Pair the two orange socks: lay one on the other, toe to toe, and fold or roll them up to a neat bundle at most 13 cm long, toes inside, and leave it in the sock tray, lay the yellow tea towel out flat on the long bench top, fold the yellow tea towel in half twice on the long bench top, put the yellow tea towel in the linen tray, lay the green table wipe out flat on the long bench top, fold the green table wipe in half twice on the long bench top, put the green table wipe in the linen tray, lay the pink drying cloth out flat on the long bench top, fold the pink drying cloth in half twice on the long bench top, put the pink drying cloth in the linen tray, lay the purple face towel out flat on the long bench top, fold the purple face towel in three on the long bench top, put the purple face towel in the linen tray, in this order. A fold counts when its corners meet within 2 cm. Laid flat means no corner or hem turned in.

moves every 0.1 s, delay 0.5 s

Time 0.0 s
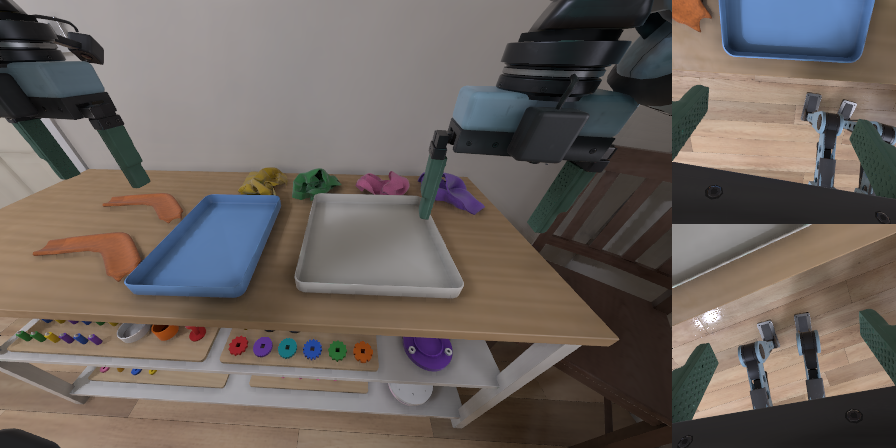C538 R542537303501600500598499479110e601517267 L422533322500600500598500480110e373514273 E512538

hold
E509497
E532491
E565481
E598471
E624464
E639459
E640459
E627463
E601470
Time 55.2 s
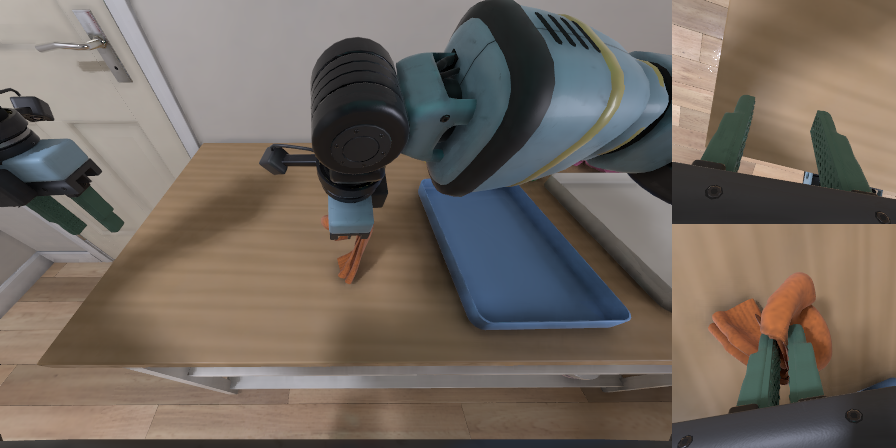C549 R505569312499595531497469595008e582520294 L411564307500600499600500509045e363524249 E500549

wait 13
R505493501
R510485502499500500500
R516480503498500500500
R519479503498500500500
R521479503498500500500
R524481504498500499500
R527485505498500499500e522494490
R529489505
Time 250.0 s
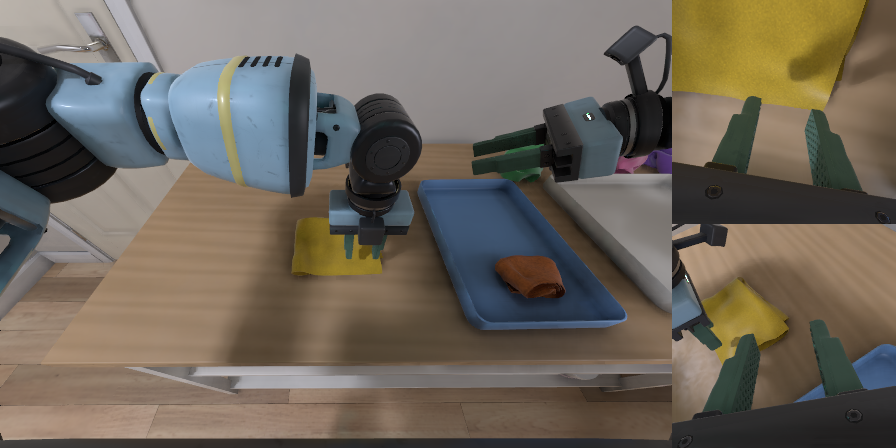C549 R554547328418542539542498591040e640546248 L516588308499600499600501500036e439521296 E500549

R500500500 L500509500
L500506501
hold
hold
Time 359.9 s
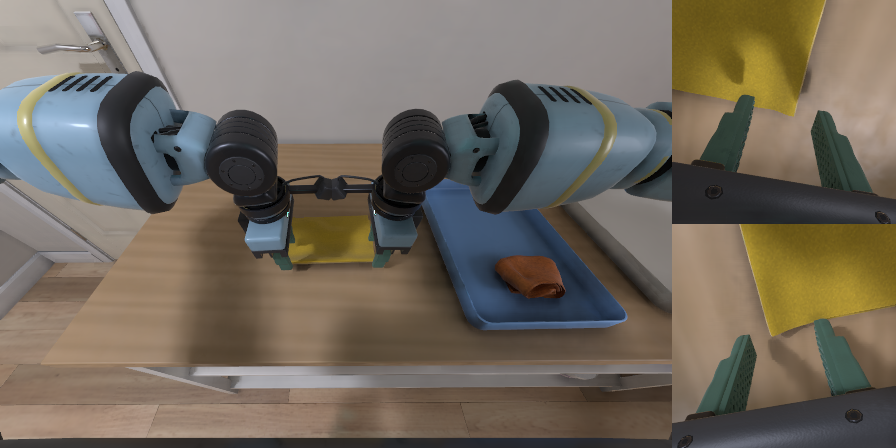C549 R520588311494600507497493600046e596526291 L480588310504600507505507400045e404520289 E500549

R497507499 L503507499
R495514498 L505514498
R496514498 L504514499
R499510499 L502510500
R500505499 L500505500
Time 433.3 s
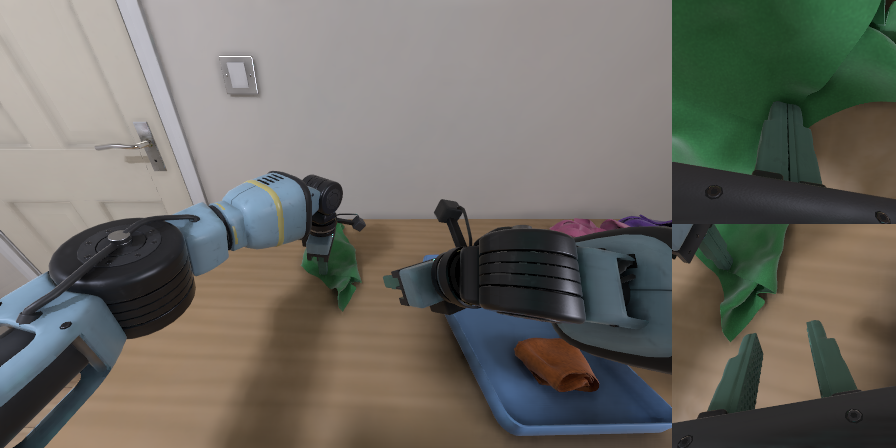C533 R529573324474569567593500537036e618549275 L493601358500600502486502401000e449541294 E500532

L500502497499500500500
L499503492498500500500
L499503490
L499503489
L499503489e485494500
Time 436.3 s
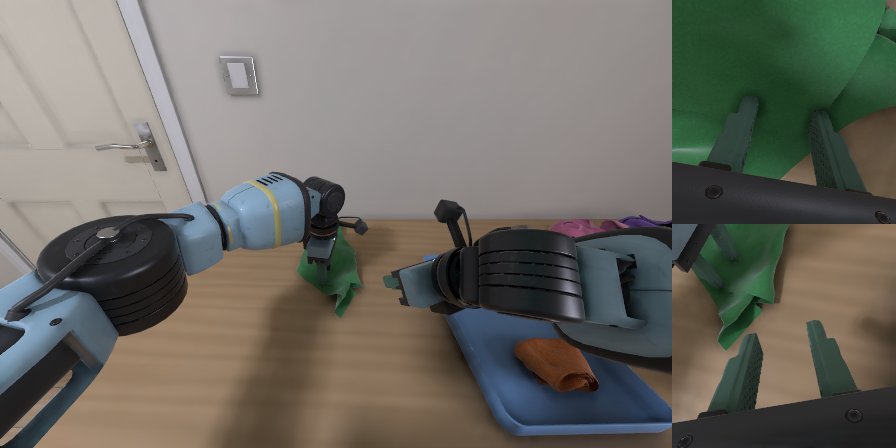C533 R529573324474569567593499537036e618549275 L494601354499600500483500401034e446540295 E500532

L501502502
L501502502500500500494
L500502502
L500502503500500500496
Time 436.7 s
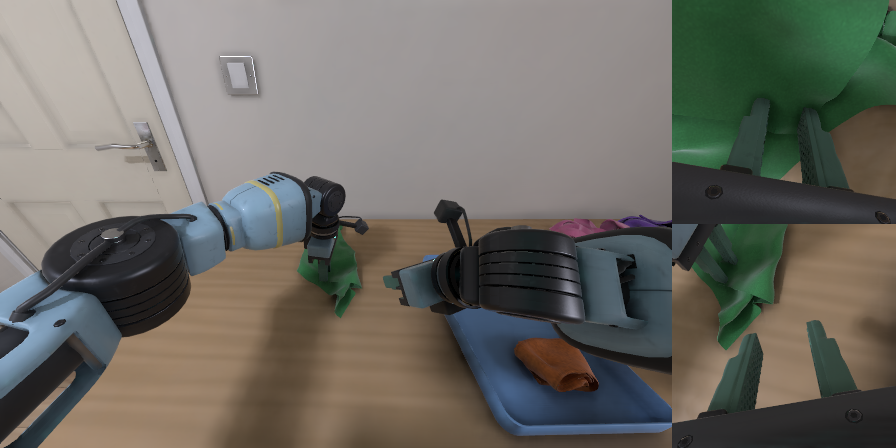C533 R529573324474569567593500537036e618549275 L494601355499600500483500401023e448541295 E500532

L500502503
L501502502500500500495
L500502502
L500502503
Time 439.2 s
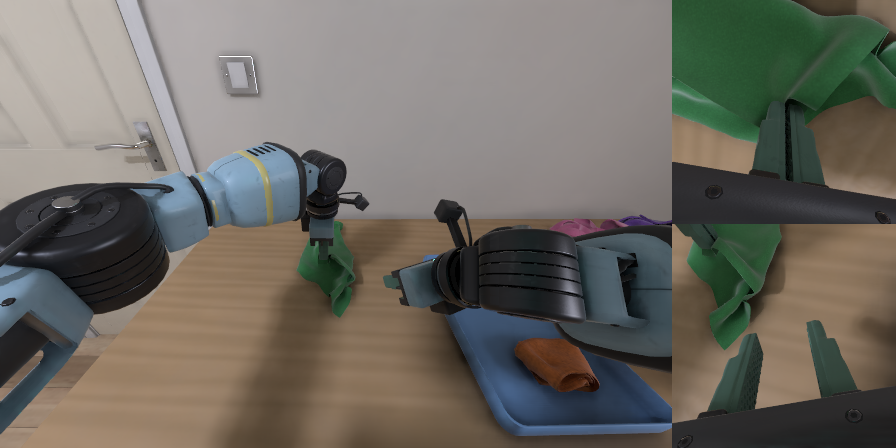C533 R529573324474569568593499537036e618548275 L494587356498600510503510400002e443531294 E500532

R499496498503497502500 L493478499507485496500e484482493
R499495498503498502500 L493478499508485495500
R499494499503498502500 L493478499508485495500
R498493500504498502504 L494477499508485496500
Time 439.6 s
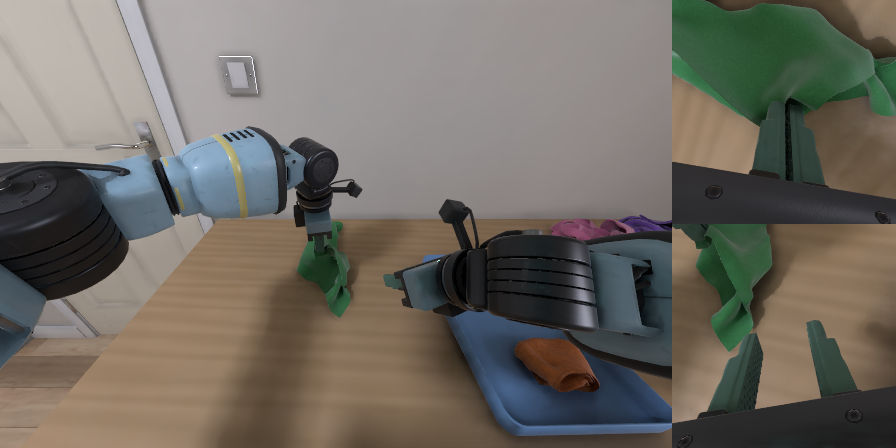C533 R528571323470565570592500539036e620549273 L491579356502598520523520405002e433524292 E500532

R499494500504498502500 L494478499508485496500
R499495500503498502500 L493478499508485496500
R499495500503497502500 L493478500508485495500
R499494500503497502500 L493478500508485495500
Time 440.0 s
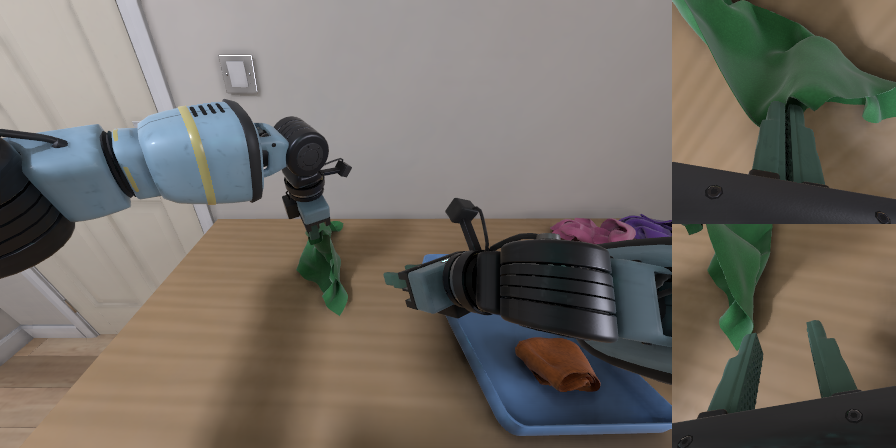C533 R528568322465561571590501543036e622549271 L488567355502594534548529417002e426517289 E500532

R498494501503498502500 L494478500508485496500
R497494501503498502500 L494478500508485496500e496492496
R496493501503498502500 L493479500507484495500
R497492502503498502500 L493479499508484495500e497496497
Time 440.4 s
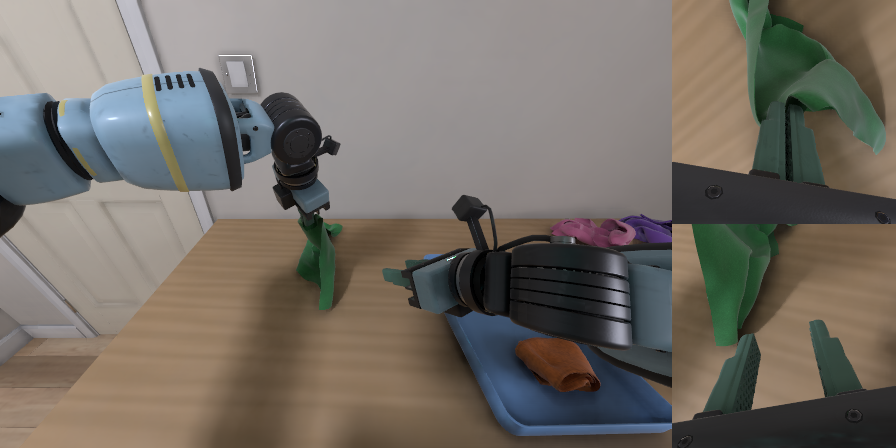C533 R527566322461556573589502546040e624549270 L486559355500590544565534431002e422511286 E500532

R496492501503498502500 L494478498508485496500e498500499
R496491501503498502500 L494477498508485496500e499501500
R495491501504497502500 L494478499508485496500e501500500
R495492502504497502500 L494479499508485496500
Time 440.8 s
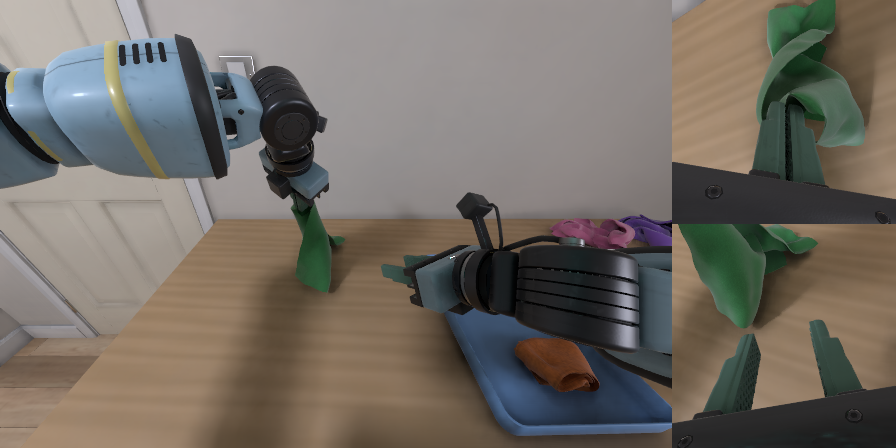C533 R526564323457552574587502549040e624550269 L483550355495584553581535452002e420507284 E500532

R495491502503498502500 L495479499508485496500
R494490502503498502500 L495478499508485496500
R493490502503498502500 L495479500508485495500
R493491502503498502500 L495478500508485495500
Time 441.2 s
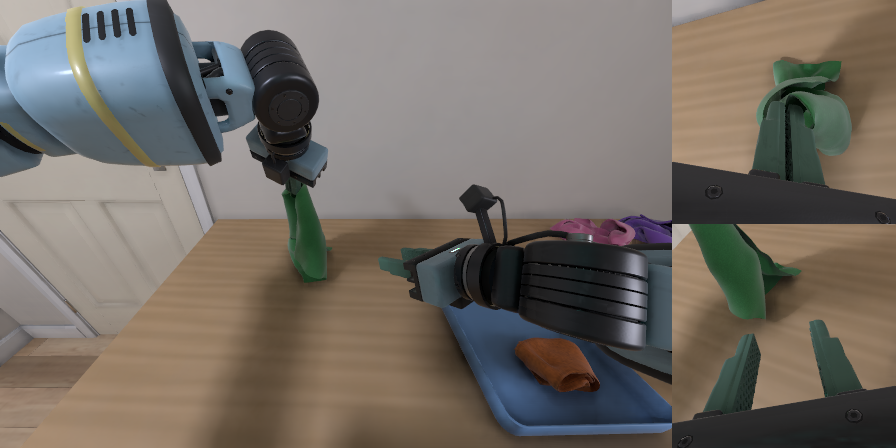C533 R524559323453546575585502553040e625550269 L480539354486577562592533479002e419507284 E500532

R493491502503498502500 L495479500508484496500
R492491502503497502500e498497502 L495479499508484496500
R492491502503497502500 L495480500508485496500
R492490502504498502500 L496481500508485496500
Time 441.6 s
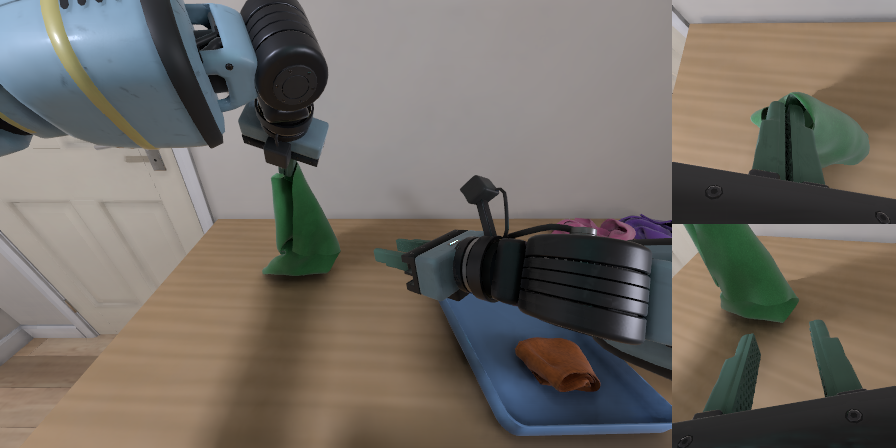C533 R522556324450542575584502555040e624550269 L478530354478572566596528501002e422503282 E500532

R491491502504498502500 L496482500508485495500
R489491503503498502500 L497480499508485495500
R487490504503498502500 L496480499508485496500
R486489504503498502500 L497481499508485496500e516491495
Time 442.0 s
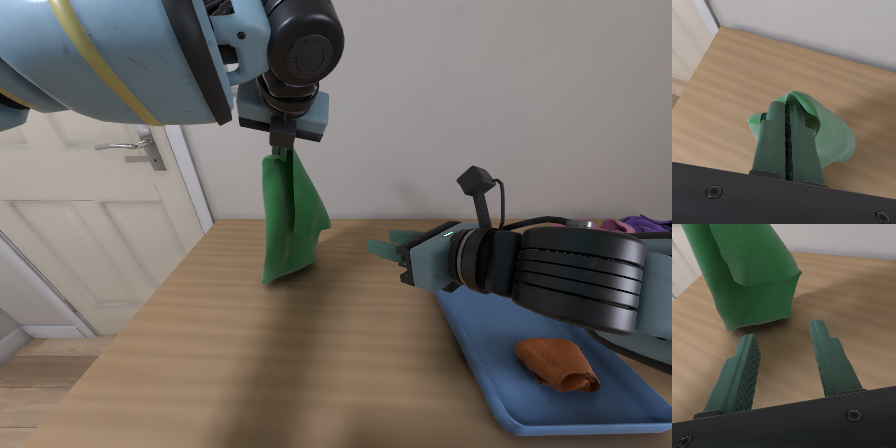C533 R518552325445536575581502558040e623549271 L475521354465565568594519529002e426500281 E500532

R484490505503498502500 L497481499509485496500
R482490506503497502500 L497480498509485496500
R482490506503497502500 L498481499508485496500
R482489506504498502500 L499481500508485495500
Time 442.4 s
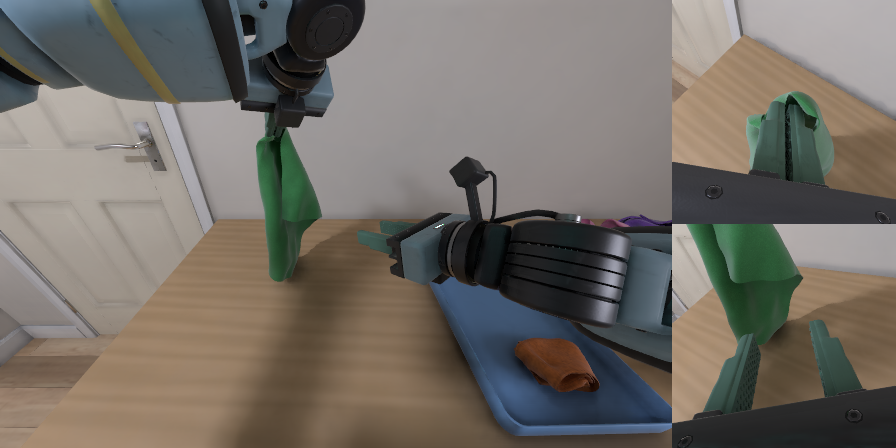C533 R514548326442532575580501560040e620550274 L474513354456560566587510549002e432497280 E500532

R481489505504498502500e485497511 L498481499508485495500
R481490505503498502500 L497482499508485496500
R485491504502498502500 L498487499506488497500
R489494503 L499491499504493498500
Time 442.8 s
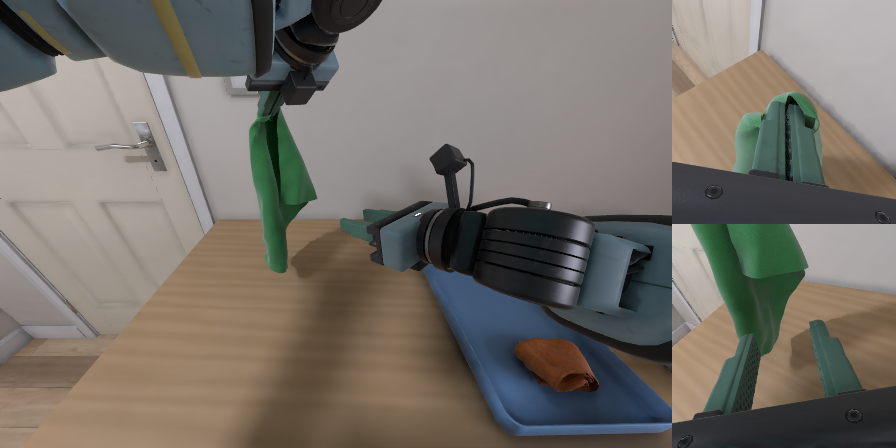C533 R507544329439527574577501564040e614550278 L473505353445556562573497568002e440494278 E500532

R495497502501500500500 L499495500502497500500
R498499500501500500500 L500498500501499500500
hold
hold
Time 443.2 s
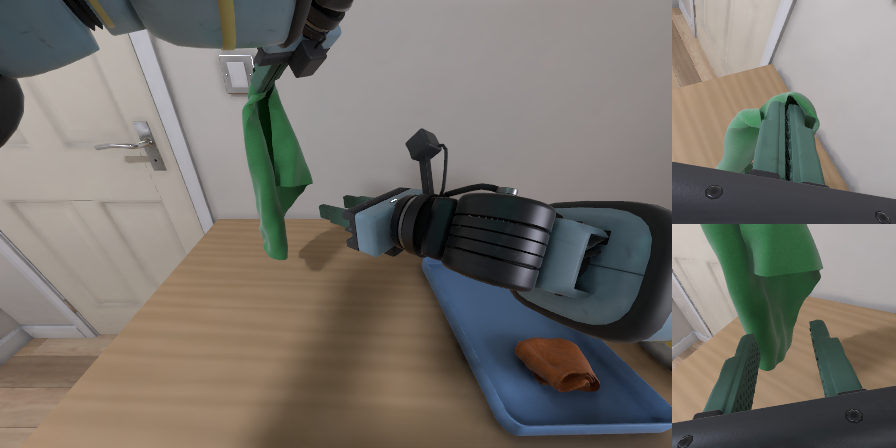C533 R499539331436522574575500566040e608549282 L472498353436553555557485581002e449494277 E500532

hold
hold
hold
hold
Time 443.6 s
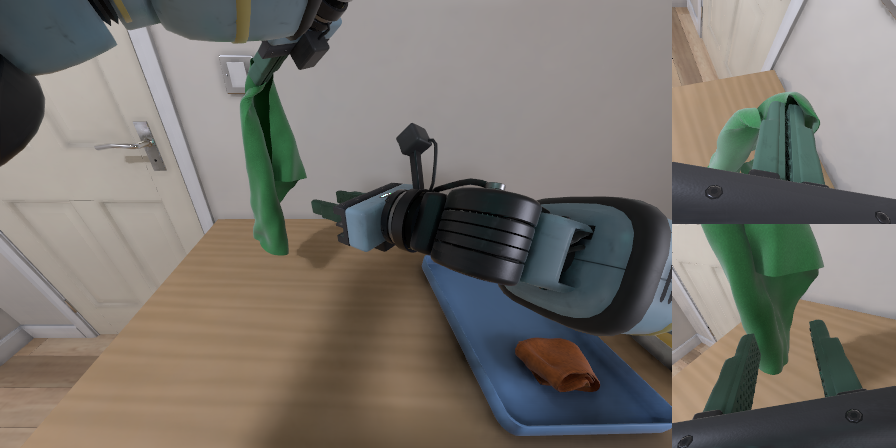C533 R498539331436521574575500566040e606549283 L472496353435552555555483582002e451493277 E500532

hold
hold
hold
hold
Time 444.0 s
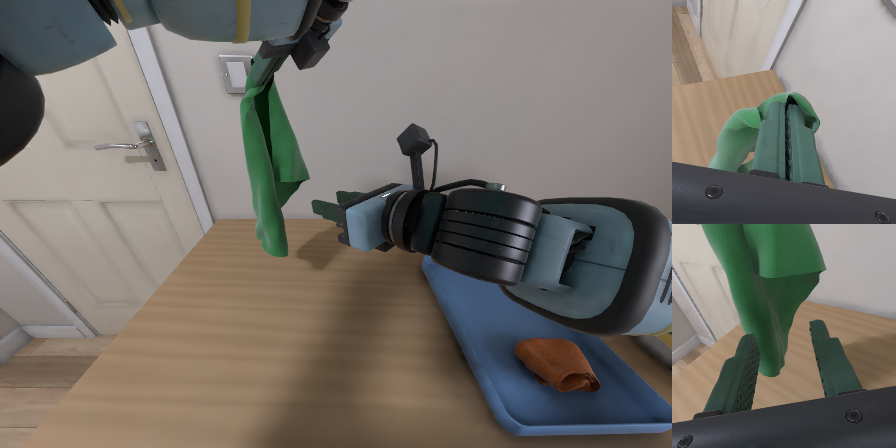C533 R498539331436521574575500566040e607549283 L472496353435553555555483582002e451493277 E500532

hold
hold
hold
hold
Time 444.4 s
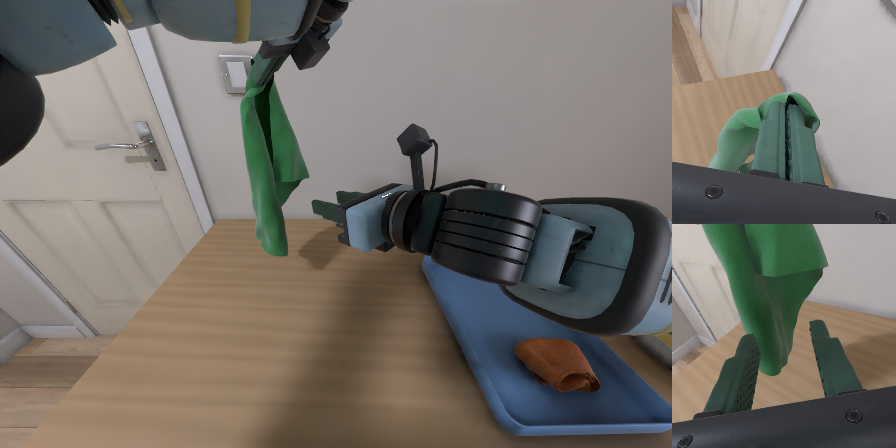C533 R498539331436521574575500566040e607549283 L472496353435553555555483582002e451493277 E500532

hold
hold
hold
hold
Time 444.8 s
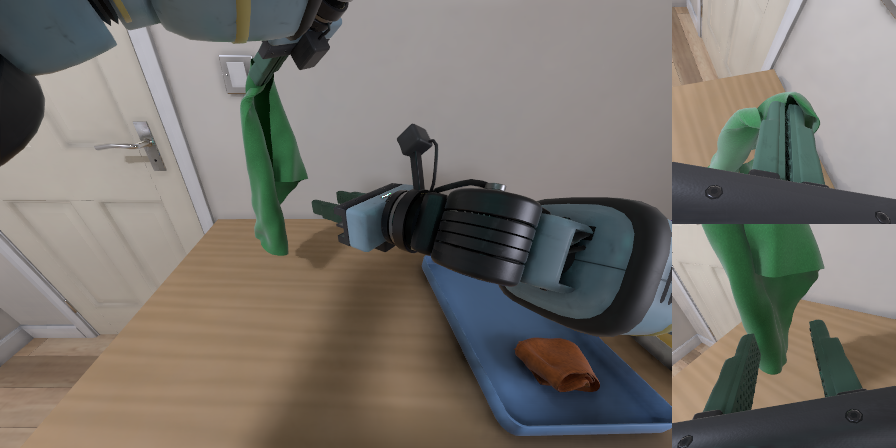C533 R498539331436521574575500566040e607549283 L472496353435553555555483582002e451493277 E500532

hold
hold
hold
hold
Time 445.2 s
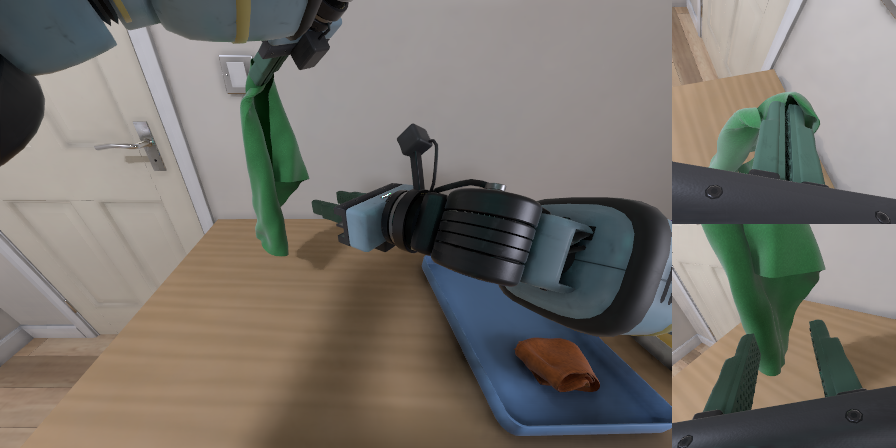C533 R498539331436521574575500566040e607549283 L472496353435553555555483582002e451493277 E500532

hold
hold
hold
hold
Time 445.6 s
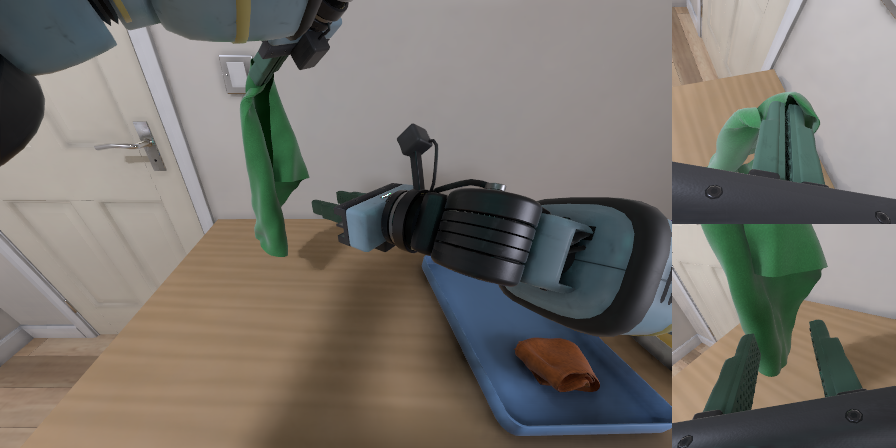C533 R498539331436521574575500566040e607549283 L472496353435553555555483582002e451493277 E500532

hold
R508502496499500499500 L502501496499500500500
R517504492497499497500 L504502490497501499500
R524506488495499495500 L506503485496501499500
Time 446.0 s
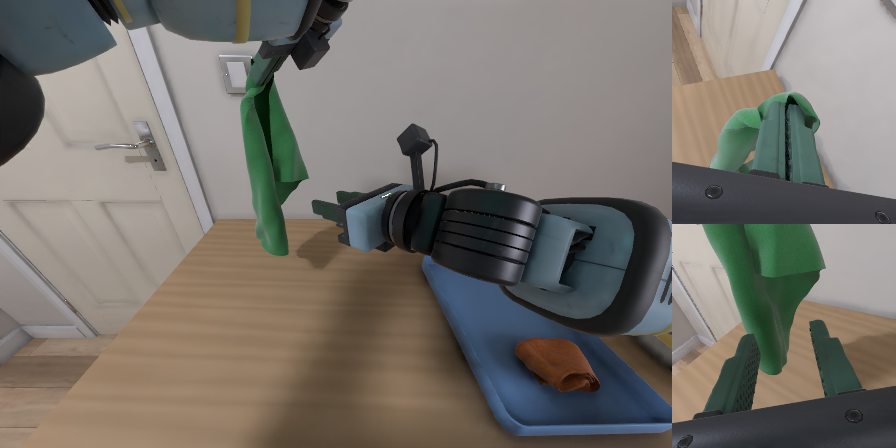C533 R498539331436521574575500566040e607549283 L472496353435553555555483582002e451493277 E500532

R528508486494499494500 L508504482495501499500e496494496
R531510487494499494500 L509508482494502499500e496491494
R532512487494499494500 L509510481493502499500e496491493
R531513487493499493500 L510514481493502499500e498493493
R530513488492499492500 L512517482493502498500e499495495
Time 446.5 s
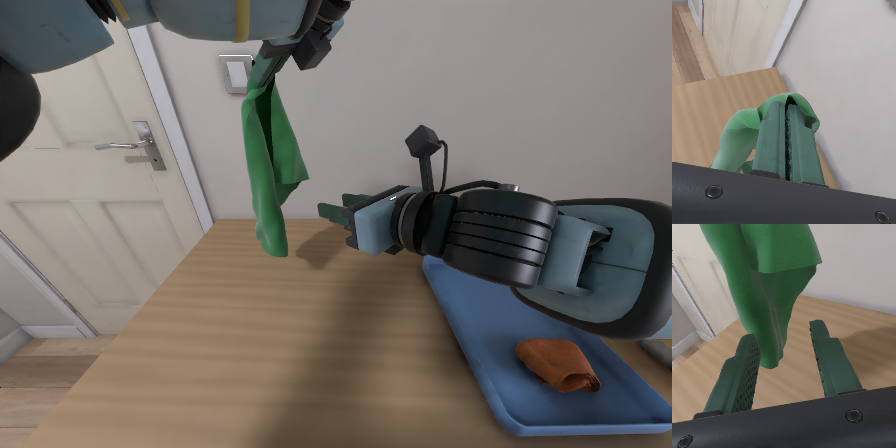C533 R504540328436526572575499567040e612547279 L473497349436555554556485582002e450493276 E500532

R529515490492499491500 L511516486494502498500
R528516492492499492500 L506509493
R518511495494499495500
hold
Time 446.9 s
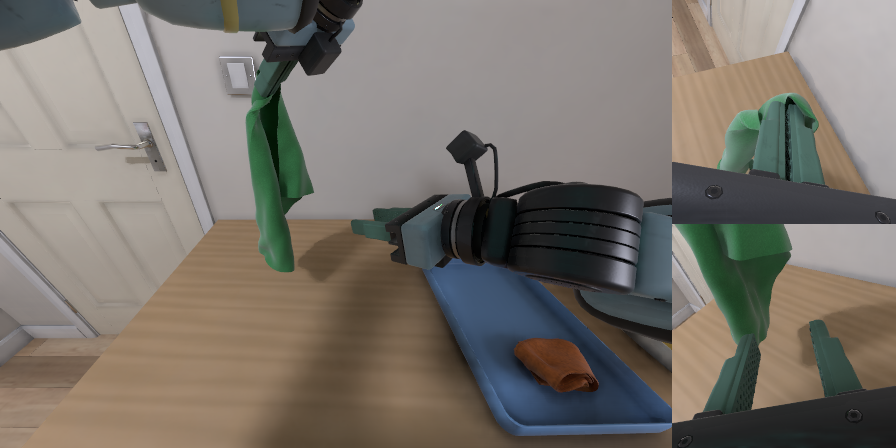C533 R518545322438539568574499568040e624544269 L477502341438560550558492581002e448489274 E500532

R500501500
hold
hold
hold
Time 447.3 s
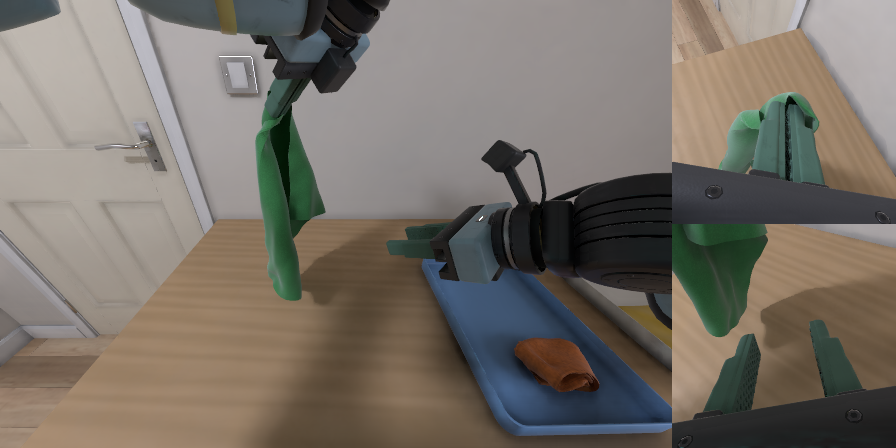C533 R528551319442551563573498569040e631542261 L480506337440564548560495580002e448489273 E500532

hold
hold
hold
R495499502498500498500 L489505504496507499500
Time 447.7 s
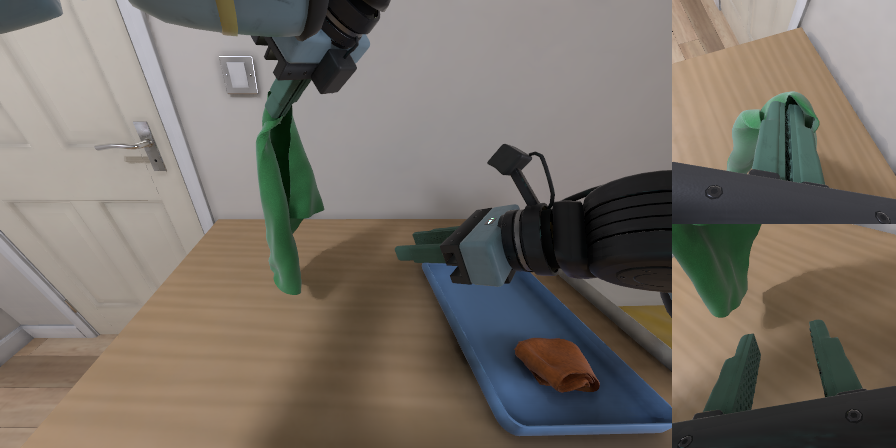C533 R529551319442552562572498569040e631542261 L480506337440564548560495580002e448489273 E500532

R490497504497500496500e488489515 L479509508492513498500e465499502
R487497504497500496500 L474510509490515499500
R489497503497500497500 L478509507491516502500
R492497503498500498500 L484509506491516504500
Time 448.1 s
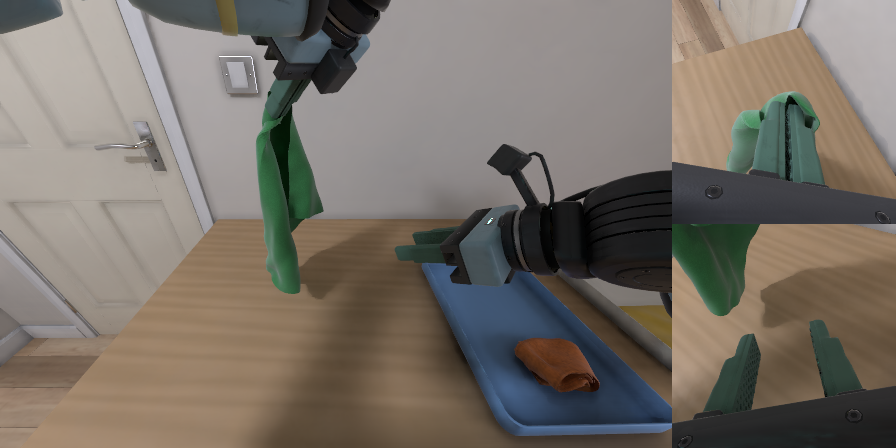C533 R529551319442552562572498569040e631542261 L480506338440564548560495580002e448489273 E500532

R491497503498499498500 L485509505491516504500
R490496502498499498500 L485508505491516504500
R489495502498500498500 L485507505492516503500
R491496502498500498500 L486507505492516503500
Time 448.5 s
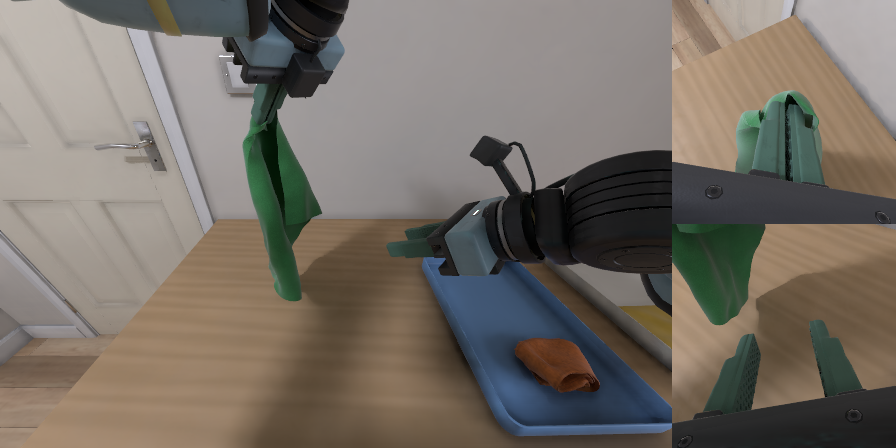C533 R525550320444557560572498569040e626538267 L472510340450570551573503568002e433489274 E500532

R491496502498500498500 L487507505492516504500e482504498
R491496502498500498500 L488506505492516504500
R490496501498499498500 L489505503492516504500
R491497502498499498500 L490505503492516504500
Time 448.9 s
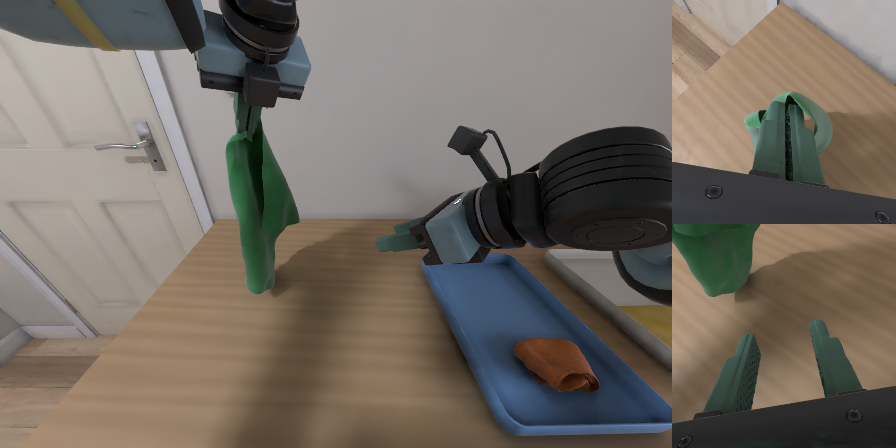C533 R521548321446561558571498570040e621536272 L465513343458574553587516547002e423492275 E500532

R492497502499500498500 L491505503492515504500
R492497502499500499500 L492504503492516505500
R492496502499500499500 L492503504493516506500
R492497503499500499500 L492504504494516506500
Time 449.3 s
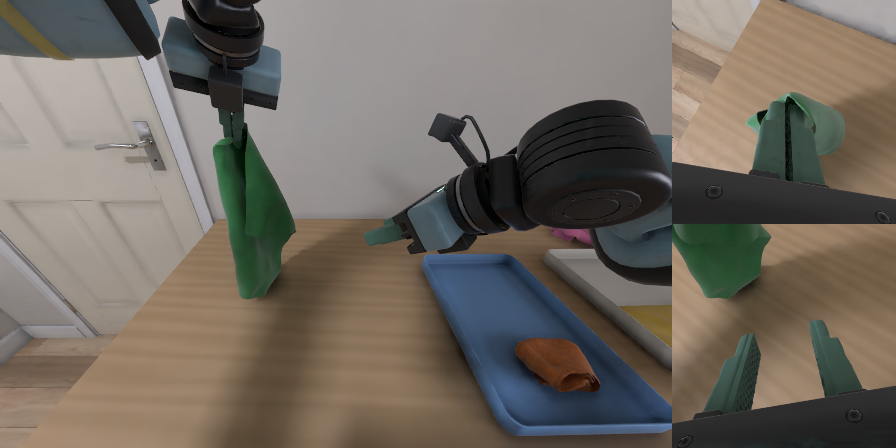C533 R516546322447564556571498570040e616533276 L460516345467578553594525523002e415494274 E500532

R492497503499500499500 L492504503494516505500e491502498
R492497502499500499500 L492504502494517505500
R493496502499500499500 L493503502494517506500
R492497502499500499500 L494503502494516506500
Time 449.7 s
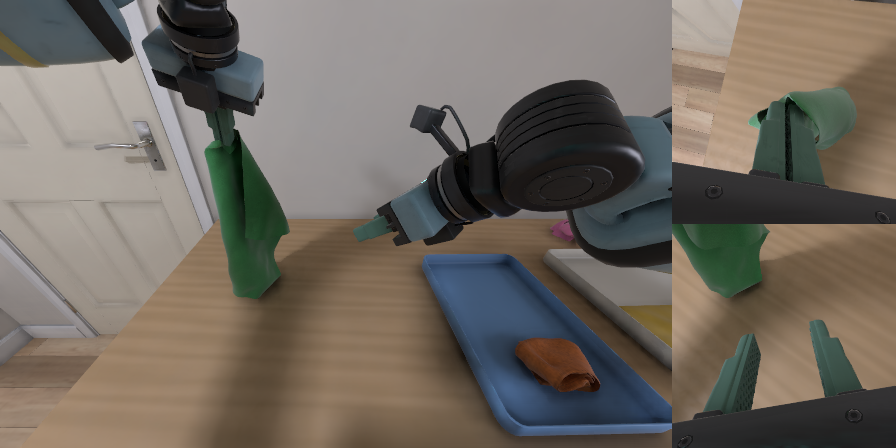C533 R513545323449567554571498571040e612531278 L456518346474582550594533496002e411497275 E500532

R492497503499500499500 L494502502494516505500
R492498502 L495502502493516505500
R493498502499500499500 L496502501494516506500
R495498502 L498502501496512505500
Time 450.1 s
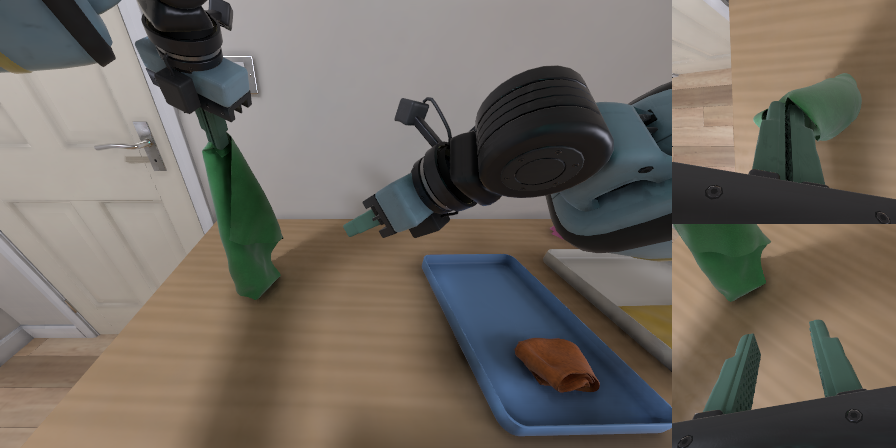C533 R509544324450569553571497571040e608530281 L453520347479585549587539470002e407499274 E500532

R497499502 L498501501497508503500
hold
hold
hold
